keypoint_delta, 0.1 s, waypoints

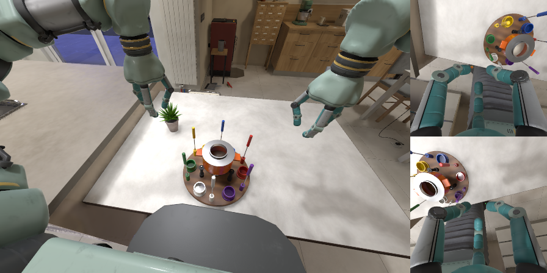R 281 267 286, 0 100 -1, 59 -1 -81, 33, tips 0 -25 146, 21 13 147, -21 12 147. L -146 253 354, 0 100 0, 81 0 59, 34, tips 0 25 147, 22 -12 147, -21 -12 147. Base. Camera 666, 0 73 68, 100 0 0

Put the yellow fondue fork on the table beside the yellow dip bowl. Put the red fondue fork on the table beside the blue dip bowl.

R505500497496500505501501497t500500500i500500500m500500500 L505498497495501498502501503t500500500i500500500m499500500 B508512505
